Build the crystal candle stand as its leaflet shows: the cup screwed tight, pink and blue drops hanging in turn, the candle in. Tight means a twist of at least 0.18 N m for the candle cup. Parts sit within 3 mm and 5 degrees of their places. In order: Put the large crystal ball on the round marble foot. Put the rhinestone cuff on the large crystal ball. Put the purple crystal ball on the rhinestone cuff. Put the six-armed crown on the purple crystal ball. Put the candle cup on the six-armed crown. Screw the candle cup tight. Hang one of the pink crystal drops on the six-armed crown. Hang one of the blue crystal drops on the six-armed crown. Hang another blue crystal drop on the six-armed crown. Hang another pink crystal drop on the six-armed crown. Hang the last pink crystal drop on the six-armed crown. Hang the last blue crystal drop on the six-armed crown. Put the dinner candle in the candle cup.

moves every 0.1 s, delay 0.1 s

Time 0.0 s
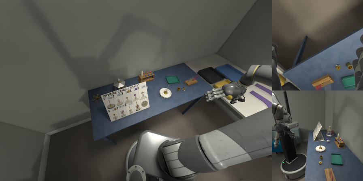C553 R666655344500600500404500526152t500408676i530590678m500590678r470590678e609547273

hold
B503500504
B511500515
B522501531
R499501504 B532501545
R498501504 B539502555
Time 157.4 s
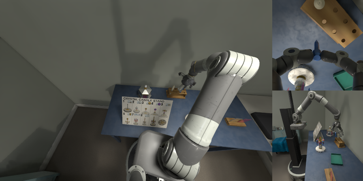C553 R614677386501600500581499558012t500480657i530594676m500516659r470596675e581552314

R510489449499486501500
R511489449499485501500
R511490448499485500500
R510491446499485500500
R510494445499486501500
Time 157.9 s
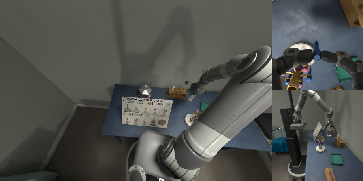C553 R620671357501600500561499579012t500480657i530594676m500516659r470594676e581538294

R510498447499488501500
R509500454499490500500
R507500463499493500500
R505503475499496500500
R504505486499498500500
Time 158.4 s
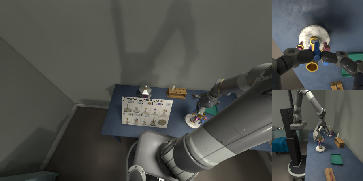C553 R624670332500600500545499589012t500480657i530594676m500516659r470594676e579531279

R503504494
hold
hold
hold
R502505501
R503510502
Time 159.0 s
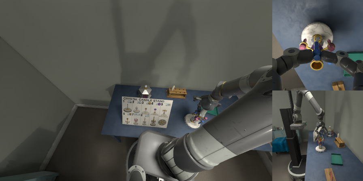C553 R625671329500600500544500590012t500480657i530594676m500516659r470594676e579531278

R503513502
R502515501
R500519500
R500523499
R499523499
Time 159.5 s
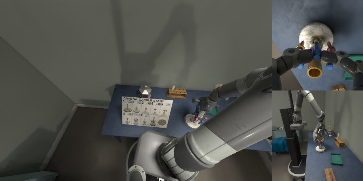C553 R626679330500600499544500590012t500480657i530594676m500516659r470594676e584534282

R499520499
R499515499
R499510500
R499505500
Rm500474483
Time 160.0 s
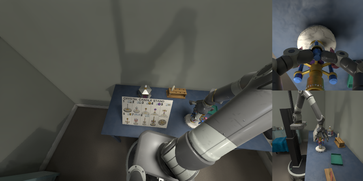C553 R626689329500600499544500590012t500480657i530594676m500516659r470594676e589538286

hold
R500500500
Rt500511495m500480488
Rt500504499m500492497
Rt500499500m500500501
Rt500498500m500502500
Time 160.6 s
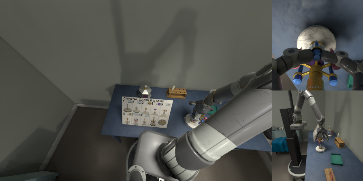C553 R626690329500600500544500590012t500480657i530594676m500516659r470594676e589538287

Rt500497499m500503499
Rt500496499m500504499
Rt500490500i500514493m500511499r500514493
Rt500492501i500517491m500510501r500517491
Rt500495501i500517490m500507501r500521488
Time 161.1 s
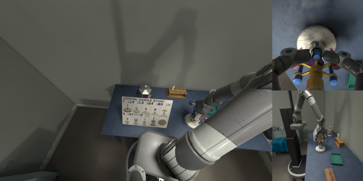C553 R626690329500600500544500590023t500475657i530597675m500521659r470596675e589538287

Ri500516489r500515490
Ri500514490r500512491
Ri500511492r500509493
R500498500i500506495r500507495
R500490501
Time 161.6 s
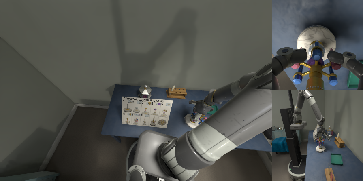C553 R626690329500600500544500590035t500470658i530622659m500528660r470620660e589538287

R499481504500498500500
R494474516500492500500i500502498
R489473530500485500500
R486480541500477500500
R484489546500472500500
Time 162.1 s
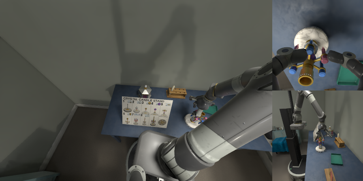C553 R623679337501600500532500595035t500470658i530623659m500528660r470625657e584535285

R484495550500468500500i500503497
R485497554500465500500e512516520
R484498555500464501500
R485499554500464500500
R483499555501464500500
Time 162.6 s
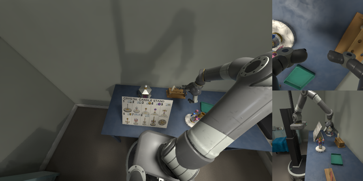C553 R614675365500600500470500595035t500470658i530622659m500528660r470625657e588541294

R482500555501464500500
R484502552501467500500
R487504550501470500500
R489505544501476500500
R490507536501483500500
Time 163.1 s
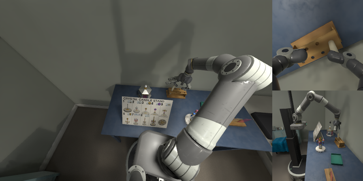C553 R605676394500600500418500557035t500470658i530622659m500528660r470625657e591555311

R491507524501489499500
R494507514501494499500
R497505507
hold
R500500499500500500500
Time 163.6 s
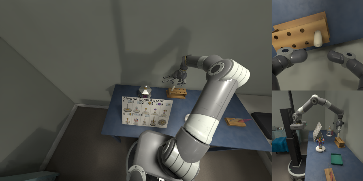C553 R601679406500600500408500539035t500470658i530622659m500528660r470625657e590564319

hold
hold
R501510500
R501520500
R500526500
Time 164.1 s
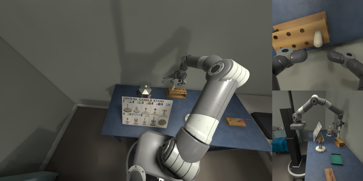C553 R602681406500600500408500539035t500470658i530622659m500528660r470625657e591565320

R498527500
R498527499
R500526499
R501521499
R500514500
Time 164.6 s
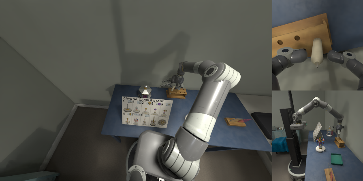C553 R601696406500600500408500539035t500470658i530622659m500528660r470625657e592572324

R500507500
R500502500
hold
hold
R499501499t500505500i500502498m500495500
R499502498
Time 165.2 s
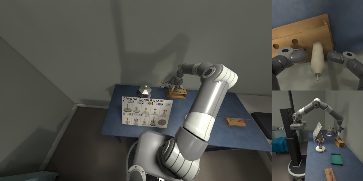C553 R601700406500600500408500539035t500470658i530622659m500528660r470625657e593575325

Rm500495500
Rt500503500i500503497m500495500
Rt500503500m500495500
Rm500495500
Rt500503500m500495500
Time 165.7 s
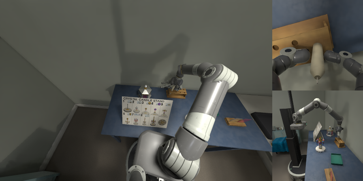C553 R601700405500600500408500539023t500475658i530621660m500521660r470625657e593574325

Rt500504500m500495500
Rt500499500m500499500
Rt500505497i500502498m500490495r500498502
R500499500t500511493i500498501m500481488r500495505
R499490500t500516491i500495504m500474483r500492507
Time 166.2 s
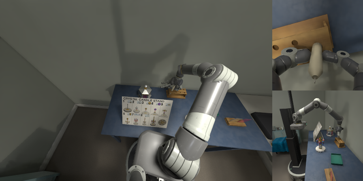C553 R601700405500600500408500539017t500477658i530620661m500517660r470624658e593574325

R499479500i500493505m500476484r500492507
R500470500t500516492i500495504m500475484r500492506
R501466499i500497502r500492506
R502464499i500499500r500493505
R502464497r500493505
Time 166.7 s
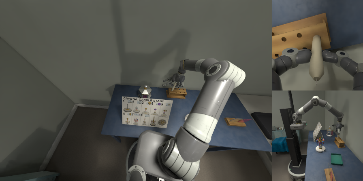C553 R601686405500600501408500539014t500478657i530608670m500516659r470612667e591567321

R506465487
R511467475e504474473
R516471463i500505497m500474484r500500499
R518476456
R518479452r500501499
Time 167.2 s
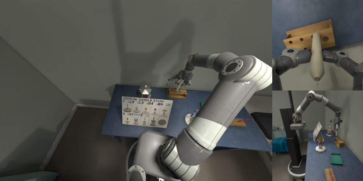C553 R606669392501600501408500539014t500479657i530604673m500516659r470606671e591554309

R519480451r500494503
R522481451r500492504
R522482453
R522483453r500495503
R522484453r500495502
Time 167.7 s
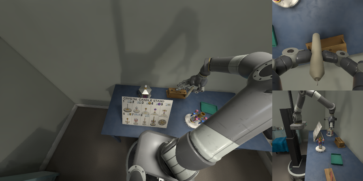C553 R618658366501600501408500539014t500479657i530608670m500516660r470599674e589539287

R522485451
R522487451
R521489450
R520491451
R518493457
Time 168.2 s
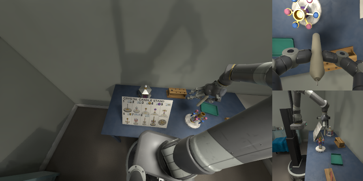C553 R630650338500600501408500539014t500479657i530608670m500516660r470595676e582530270

R514495465
R511499475
R507502483
R504502492t500514493i500499500m500476485r500499501
Rt500511496i500498501m500481489r500497502
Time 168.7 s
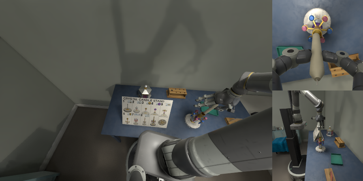C553 R636649323500600501408500539014t500479657i530608670m500516660r470595676e578527263

Rt500507498i500498501m500486493r500495502
Rt500506498i500495503m500487494r500497501
R499500500m500487493r500500499
R498504500t500507497i500497502r500503499
R497507500
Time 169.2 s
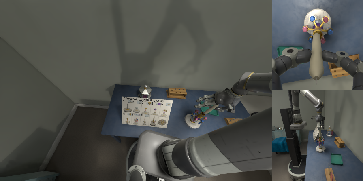C553 R636650323500600500408500539015t500478658i530603673m500516660r470591677e578527263

R497509500
R498509500i500501499
R499509500
R500508500
Ri500499500r500501499
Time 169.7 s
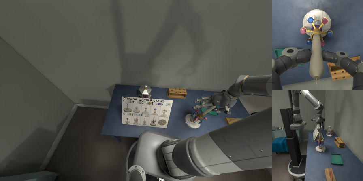C553 R635655323500600500408500539015t500478657i530603673m500516660r470594677e580528264

R499501500i500497501
hold
Ri500496502
Ri500495502
R500504500
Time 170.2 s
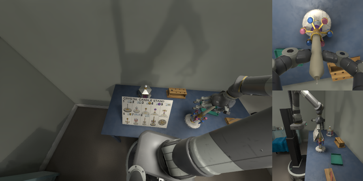C553 R635655323500600500408500539015t500478657i530599674m500516660r470595676e580528264

R500508499
R500510499
R500509500
hold
R500502500t500508497i500499500m500486492
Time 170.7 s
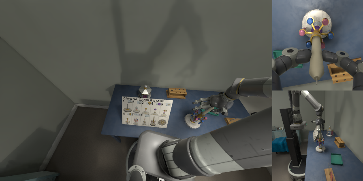C553 R635659323500600500408500539015t500478657i530595676m500516660r470595676e583529265

Rt500509496m500483490
Rt500511495m500481489
Rt500509496m500484491
Rt500503499m500494498
Rt500499500m500501500
Rt500498500m500502500
Rt500496500m500503500
Rt500495501m500504500
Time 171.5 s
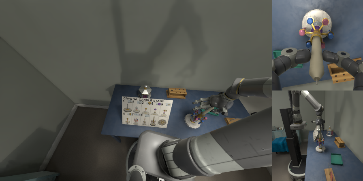C553 R635660323500600500408500539018t500476657i530594676m500518660r470595676e583529265

Rt500487500i500513493m500515500r500514493
Rt500485507i500517491m500521508r500517491
Rt500487508i500522488m500518509r500521488
Ri500515490r500517488
Ri500513490r500513490
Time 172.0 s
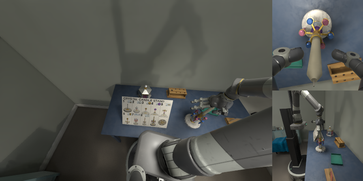C553 R635660323500600500408500539054t500461663i530614666m500539667r470614666e583529265

Rr500508493
Ri500510492
hold
R500498500r500501499
R499490500t500499501i500503497
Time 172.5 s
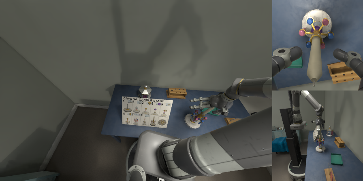C553 R635660323500600500408500539058t500459666i530623658m500540669r470624658e583529265

R499480501
R499469499
R499461497t500499500
R499458495i500504497
R501461489
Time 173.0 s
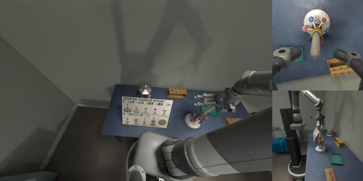C553 R634644323501600500408500539060t500458667i530622659m500540669r470624657e575526263

R506471474i500502498
R510482459
R509490451500500501500
R507494452
R506498458
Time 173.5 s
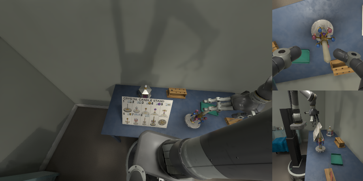C553 R638632304500600501408500539060t500457667i530625657m500540669r470624657e561522258

R506500465
R504501474
R502500483
R501500492
R500500498
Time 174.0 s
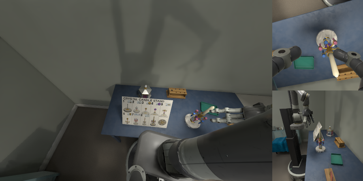C553 R640632288500600501408500539060t500457667i530625657m500540669r470624657e557521256

hold
hold
hold
hold
hold
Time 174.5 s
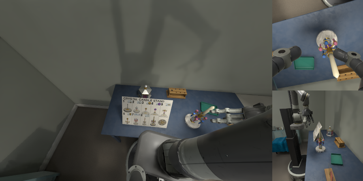C553 R640632288500600500408500539060t500457667i530625657m500540669r470624657e557521255

hold
hold
hold
hold
hold
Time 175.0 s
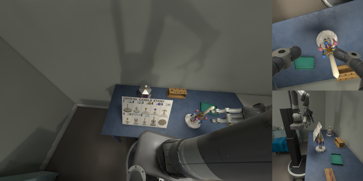C553 R640632288500600500408500539060t500457667i530625657m500540669r470624657e557521255

done
